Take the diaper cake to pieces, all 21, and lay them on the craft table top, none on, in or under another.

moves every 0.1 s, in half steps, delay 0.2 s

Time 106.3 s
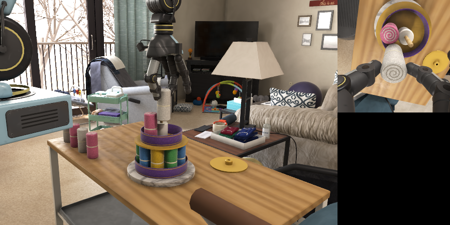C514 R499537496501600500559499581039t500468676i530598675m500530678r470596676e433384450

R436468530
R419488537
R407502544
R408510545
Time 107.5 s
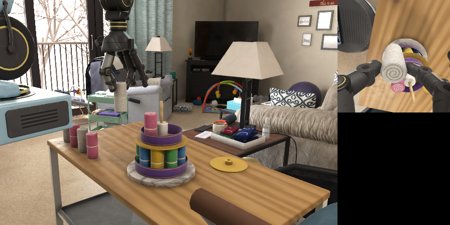C514 R460539515501600499559500581038t500468676i530598675m500530678r470596676e421382450

R437572533
R447576529
R464586519
R479592509
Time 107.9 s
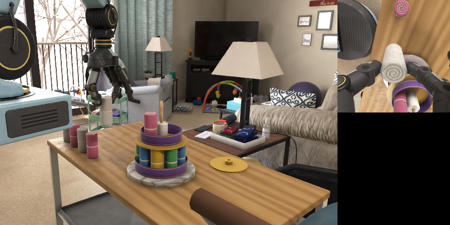C514 R446553522501600499559500581038t500468676i530598675m500530678r470596676e424386464

R492594501
R498588499
R501576498
R503564500
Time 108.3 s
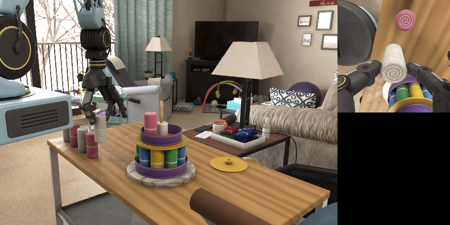C514 R440571524500600499559500581038t500468676i530598675m500530678r470596676e427395483

R501550498
R502540497
R501528498
R501518498
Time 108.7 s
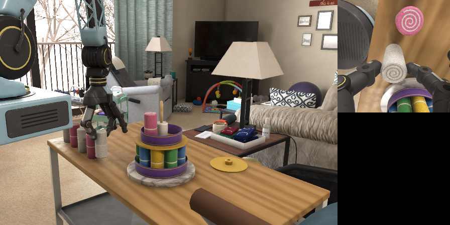C514 R441585524500600499559500581038t500468676i530598675m500530678r470596676e432404496

R500508500
hold
hold
hold
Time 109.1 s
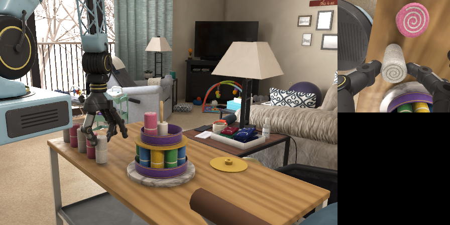C514 R441589524500600500559500581038t500468676i530598675m500530678r470596676e433407500

R500502500
R500504500
R500506500
R501506498
R501506498
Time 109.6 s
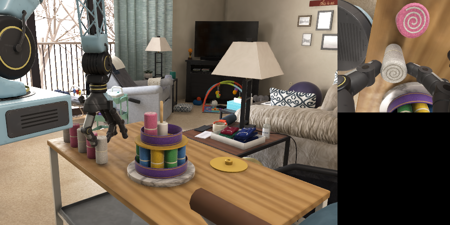C514 R441590524500600500559500581038t500468676i530598675m500530678r470596676e433407500

R500506500
R500508500
R500508500
R500498500
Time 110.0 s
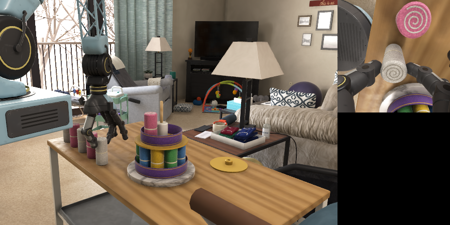C514 R441591524500600500559500581038t500468676i530598675m500530678r470596676e433408501

hold
R500500500
hold
hold
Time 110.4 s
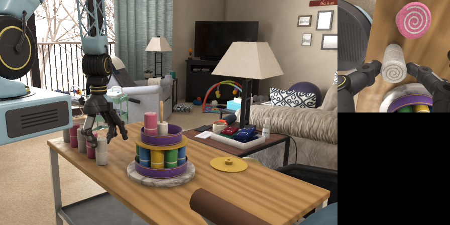C514 R441591524500600500559500581038t500468676i530598675m500530678r470596676e433408501

hold
Rt500507498i500499500m500489497r500499500
Rt500502499m500496499
Rt500499500i500501500m500501500r500501500
Ri500501500r500501500
Rt500499500m500501500
Rt500499500
Rt500497500m500503500
Rt500493500i500509495m500507500r500509495
Rt500491500i500514491m500509500r500516491
Rt500493500i500519487m500506500r500520487
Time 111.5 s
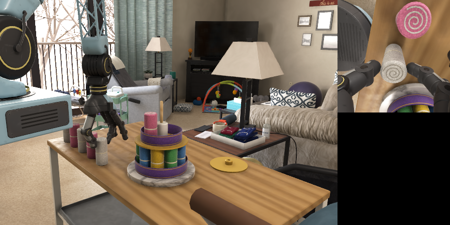C514 R441591524500600500559500581045t500465676i530598675m500533678r470596676e433409502

Rt500496500i500517488r500516489
Ri500513490r500513490
Rr500509493
hold
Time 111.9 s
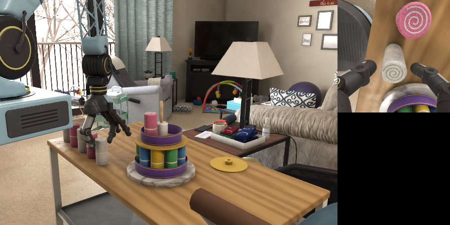C514 R441591524500600500559500581059t500458676i530620661m500540678r470617663e433409502

Ri500504496r500503498
hold
hold
R500488500r500501499
R500472500
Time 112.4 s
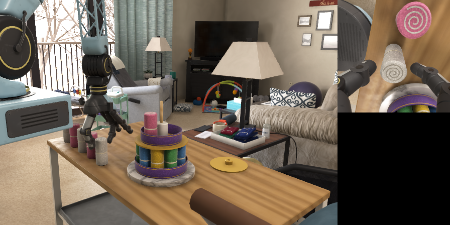C514 R441591524500600500559500581059t500457676i530621660m500540678r470624658e433409502

R500454500
R500442500
R504428501500496500500
R510414497500492500500
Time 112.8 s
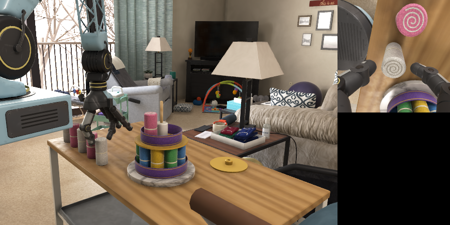C514 R441586524501600500559500581059t500457676i530621660m500540678r470623659e432405497

R523406489500486500500
R530402482499478502500
R537402480499474502500
R540402479499472502500
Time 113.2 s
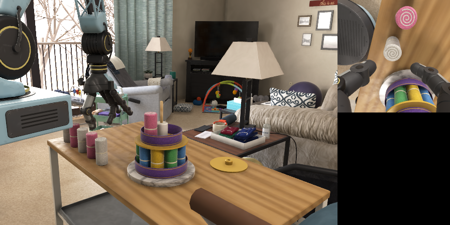C514 R443570523501600501555499584059t500457676i530621660m500540678r470623659e429394481

R541406478498470499500
R545414476498470499500
R556432471497470500500
R571450467499470502500
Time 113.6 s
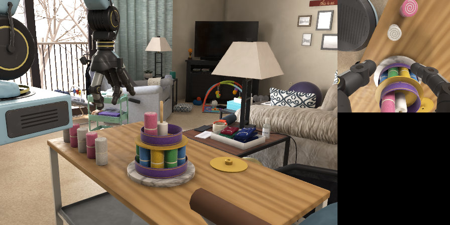C514 R449553520500600501540499592059t500457676i530622660m500540678r470623659e426385459

R583472464499470502500
R589488458498470499500
R594496455498470499500
R596500453498472499500
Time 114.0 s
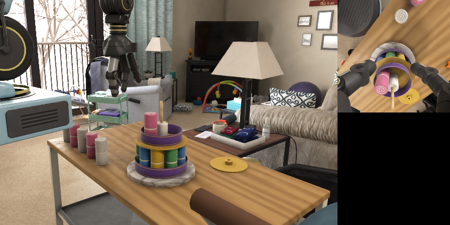C514 R463539513500600501517499599059t500457676i530622660m500540678r470623659e425382448

R588500457500474500500
R573504464498478499500
R548516478498486499500
R525530489498492499500
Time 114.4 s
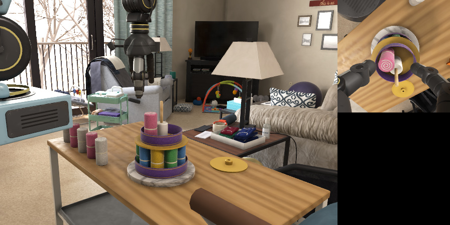C514 R482539504500600501497499600059t500457676i530622660m500540678r470623659e431383447

R508532499
R502524501
R500512500
hold
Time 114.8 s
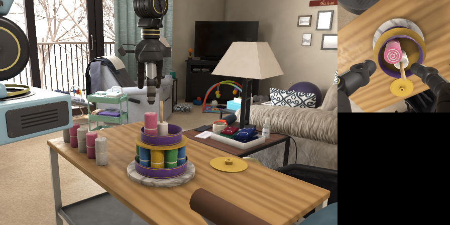C514 R488544501500600500490500599059t500457676i530622660m500540678r470623659e437385449

R500500500
hold
hold
R500510500
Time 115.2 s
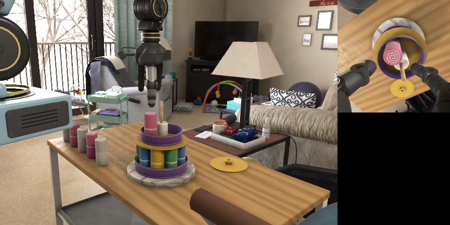C514 R488545501500600500490500599059t500457676i530622660m500540678r470623659e438385450

R500520500
R500532500
R500538500
R500544500
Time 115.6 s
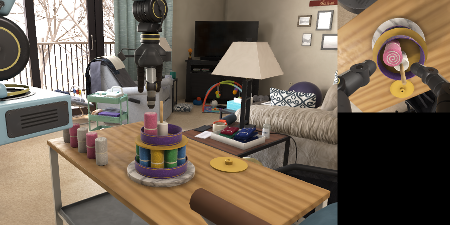C514 R488547501500600500490500599059t500457676i530622660m500540678r470623659e439386451

R498542499
R498536499
R500528497
R501520498
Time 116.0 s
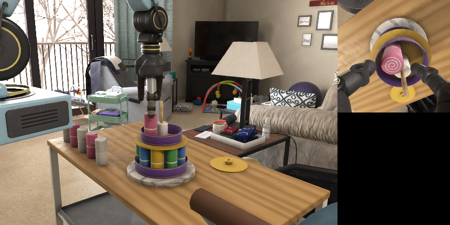C514 R488555501500600500490500599059t500457676i530622660m500540678r470623659e445389456

R503512500
R500506500
hold
hold
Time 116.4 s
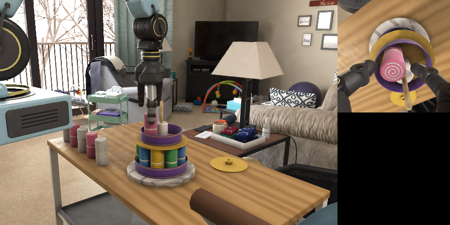C514 R488560501500600500490500599059t500457676i530622660m500540678r470623659e448391458

hold
Rt500503500i500503497m500497500
Rt500505500m500495500
hold
Rt500505500m500495500
Rt500505500m500495500
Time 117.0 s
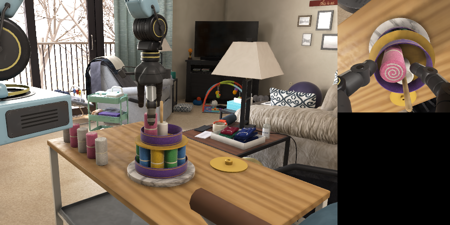C514 R488560501500600500490500599057t500458676i530621660m500539678r470623659e448391459

Rt500505500m500495500
Rt500505500m500495500
Rt500505500m500495500
Rt500501500m500495500
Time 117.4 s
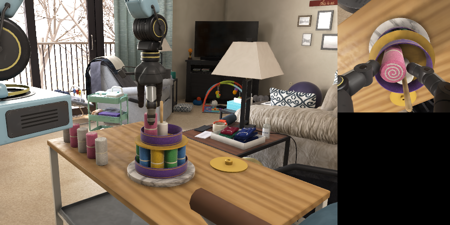C514 R488560501500600500490500599044t500464676i530621661m500532678r470623659e448391459

Rt500503499i500503497m500495499r500501499
Rt500506498i500500499m500490497r500498502
Rt500510497i500496503m500486495r500494505
Ri500494505r500491507
Rt500510498i500495504m500486496r500491507
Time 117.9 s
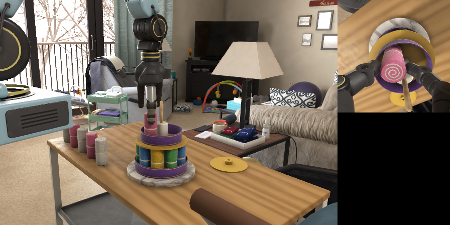C514 R488560501500600500490500599039t500467676i530618663m500529678r470621660e448391459

Ri500496503r500494504
Rr500497502
Ri500497502
R500498500
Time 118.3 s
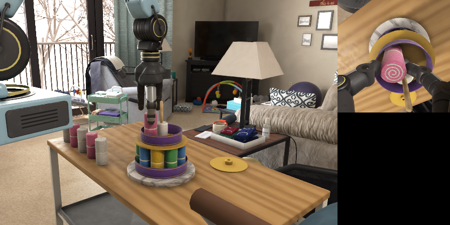C514 R488560500500600500490500599038t500467676i530611668m500529678r470608670e448391459

R500492500
R500484500
R500474500i500499501r500502499
R500462500
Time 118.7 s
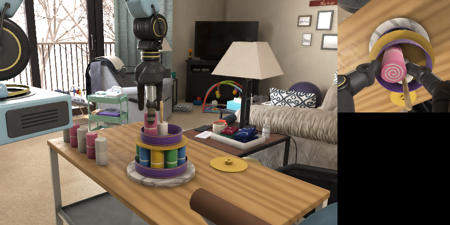C514 R488560501500600500490500599038t500468676i530608670m500529678r470606672e448390458

R500450500
R499442502
R494436508
R486438519
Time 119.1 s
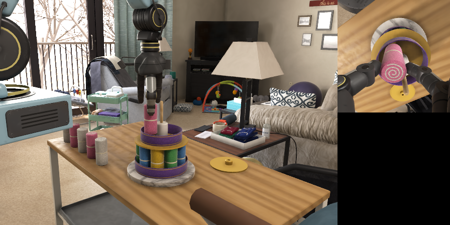C514 R488551500500600500490500599038t500468676i530606671m500529678r470607671e443388454

R469458539
R455482559
R444502578500500500500
R436512582
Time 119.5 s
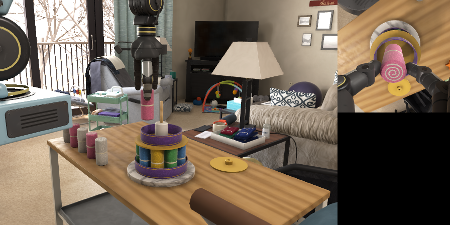C514 R484541506500600500490500599038t500468676i530606672m500529678r470608671e434384449

R432516584
R432516587
R434516588
R435516584
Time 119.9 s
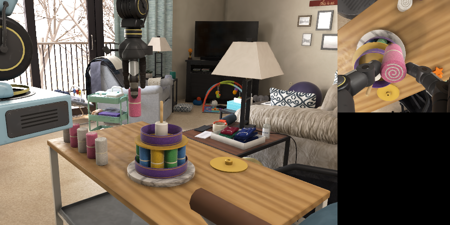C514 R471543522501600500490501600038t500468676i530606672m500529678r470608670e433385456

R436514582
R437514583
R435514584
R433514585
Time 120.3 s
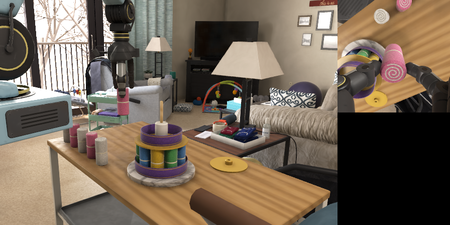C514 R458546539501600499490501600038t500468676i530606672m500529678r470608670e433389467

R433512585
R435512586
R435514586
R435516586
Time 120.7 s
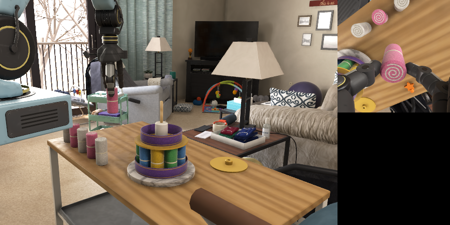C514 R445549556501600499490501600038t500468676i530606672m500529678r470608670e431393479

R435516586
R436516585
R437516583
R436516585
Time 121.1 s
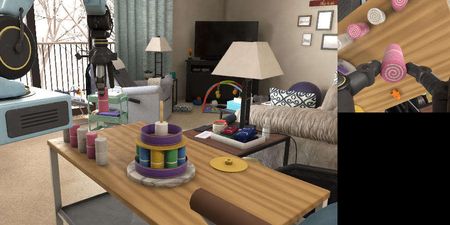C514 R434552572501600499490501600038t500468676i530606672m500529678r470608670e428400491

R435514584
R434512581
R439518574
R446530565
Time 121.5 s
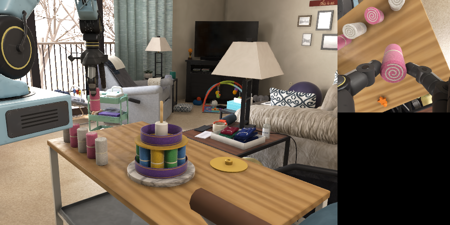C514 R419555591501600499490501600038t500468676i530606672m500529678r470608670e423408503

R463556545
R478578524
R494590505
R500588500
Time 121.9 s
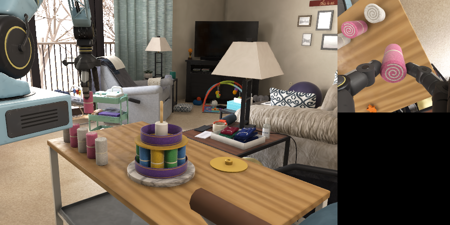C514 R410563602501600499490501599038t500468676i530606672m500529678r470608670e418417514

R504578498
R503566500
R503554500
R501542498
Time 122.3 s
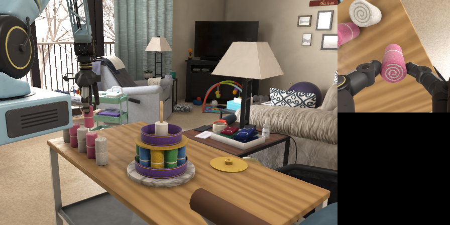C514 R409580602501600499490501600038t500468676i530606672m500529678r470608670e418426523

R501528498
R498518499
R500508500
hold
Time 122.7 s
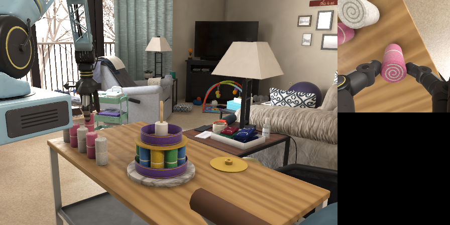C514 R410588602500600500490500599038t500468676i530606672m500529678r470608670e418431526

hold
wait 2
R498502499
R498504499
R500506500
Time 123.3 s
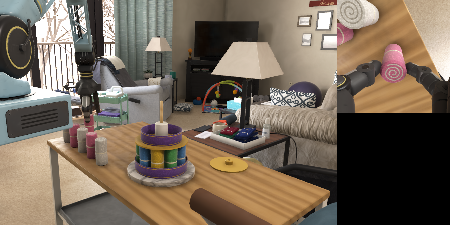C514 R410589602501600500490500599038t500468676i530606672m500529678r470608670e418432527

R502506501
R501506498
R500506500
R500506500
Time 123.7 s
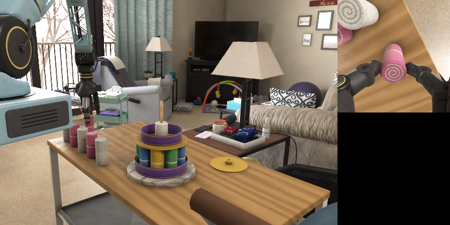C514 R410590603501600500490500599038t500468676i530606672m500529678r470608670e418433527

R500506500
R501506498
R500498500
R500498500
